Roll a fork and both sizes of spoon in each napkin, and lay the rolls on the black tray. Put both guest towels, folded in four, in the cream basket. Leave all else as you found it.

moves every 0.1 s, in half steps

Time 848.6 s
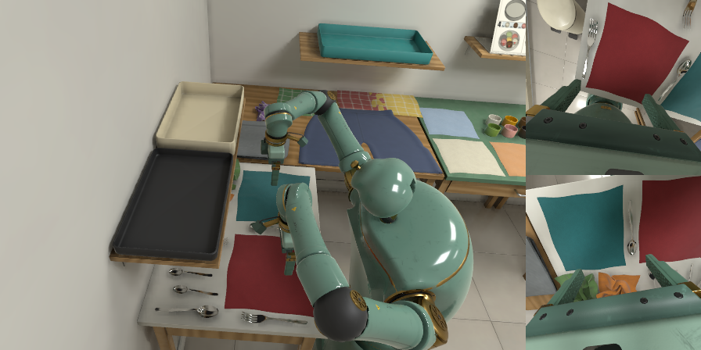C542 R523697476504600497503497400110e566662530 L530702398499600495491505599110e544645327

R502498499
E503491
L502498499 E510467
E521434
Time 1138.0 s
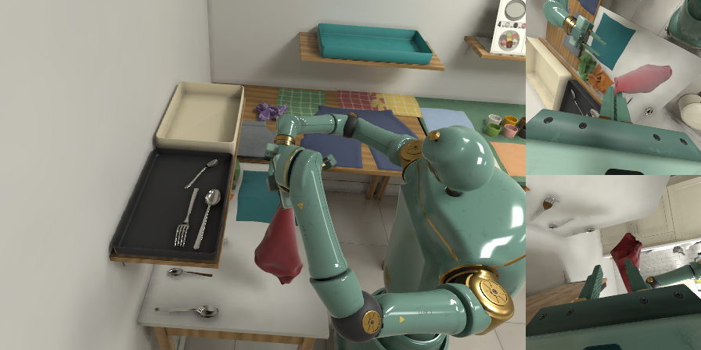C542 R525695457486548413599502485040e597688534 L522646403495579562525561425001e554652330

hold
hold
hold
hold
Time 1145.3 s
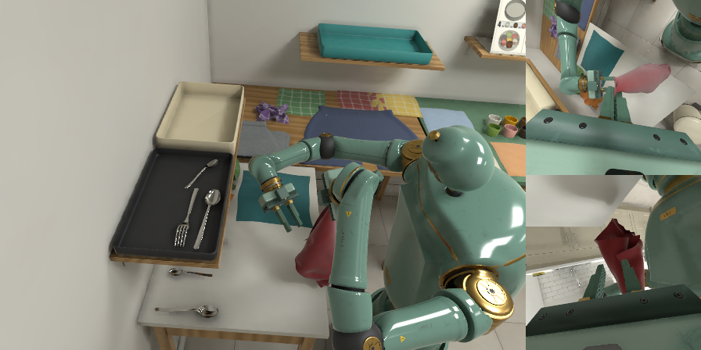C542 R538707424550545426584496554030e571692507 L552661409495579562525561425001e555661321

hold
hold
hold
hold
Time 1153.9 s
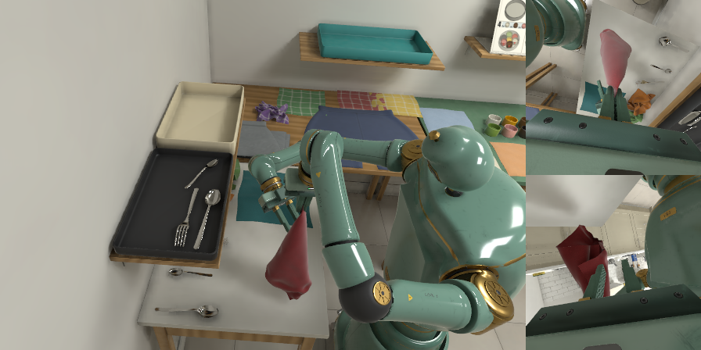C542 R538707424550545426584496554030e571692507 L535660403499599513400500493001e556642334

hold
hold
hold
hold
hold
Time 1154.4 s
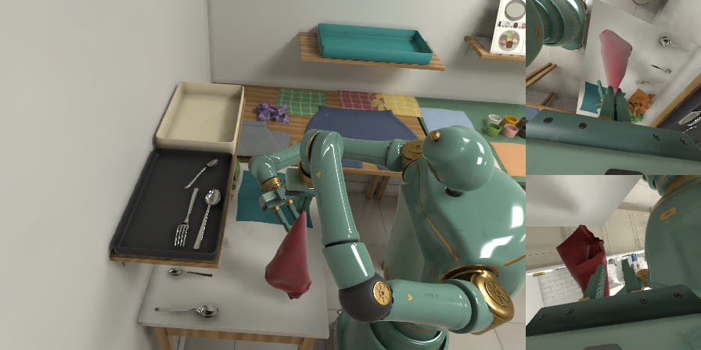C542 R538707424550545426584496554030e571692507 L535660403499599513400500493001e556642334

hold
hold
hold
hold
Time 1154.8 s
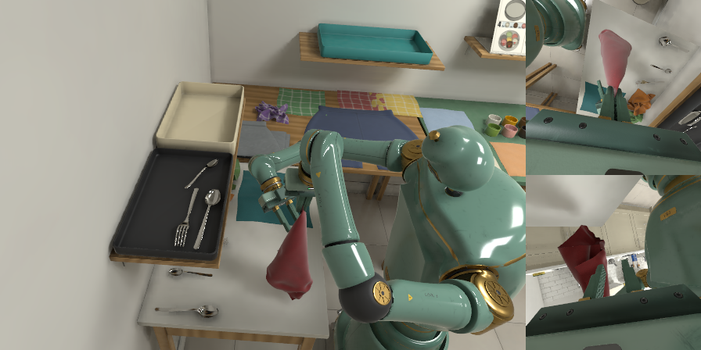C542 R538707424550545426584496554030e571692507 L535660403499599513400500493001e556642334

hold
hold
R500498500500494504496 L508500501
R500498500500488506500 L514500503
R498498498503480510500 L522502503
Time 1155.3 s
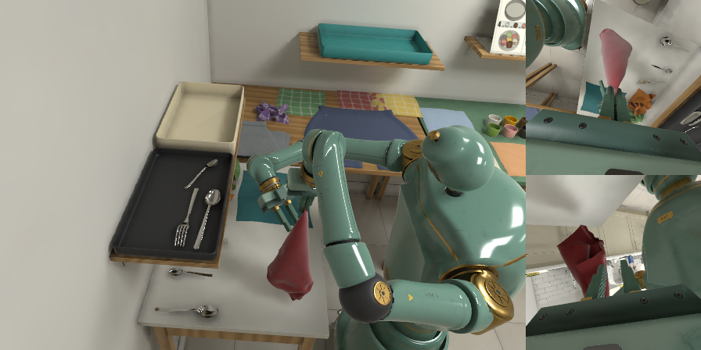C542 R538707424552546428582497558026e570691506 L536661404499599513400500493001e556642334

R494496498505474514500 L528502504
R494494498505470518500 L530502506
R494496500505470518500 L528502506
R494496500505470516500 L528504506
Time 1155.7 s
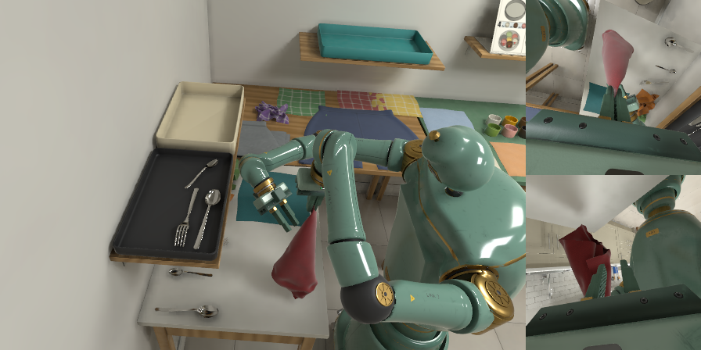C542 R536706424561556443566504575026e564684498 L542661405499599513400500493001e557641333

R494496498505470516500 L530504506
R496496496505468518500 L528502506
R498502500500500500500 L490500497 B500500500
R500502502
